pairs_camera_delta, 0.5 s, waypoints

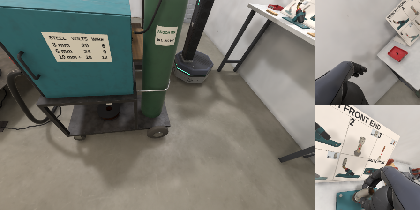R 1204 -890 1062, -11 62 78, 89 41 -19, 17, tips 15 31 124, 24 63 125, 6 64 125, -10 41 58, -22 41 53. L 1025 -1407 1218, -12 62 78, -99 -10 -7, 96, tips 15 12 123, 21 -106 124, 4 -106 125, -13 -107 122, -28 -104 102. Base. Camera 1193, 12 -62 -78

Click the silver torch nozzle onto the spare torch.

R: position x=+0 y=+4 z=+6 rotation rx=+0.2 ry=-0.2 rz=+0.3 grip=-15 thumb thumb_x=+3 thumb_y=+29 thumb_z=-12 index index_x=-3 index_y=-15 index_z=-5 middle middle_x=+0 middle_y=-14 middle_z=-6 ring ring_x=-1 ring_y=+2 ring_z=-2 little little_x=+0 little_y=+1 little_z=-2 | L: position x=+0 y=+0 z=+0 | base forward=+0 left=+0 turn_left=+0.0
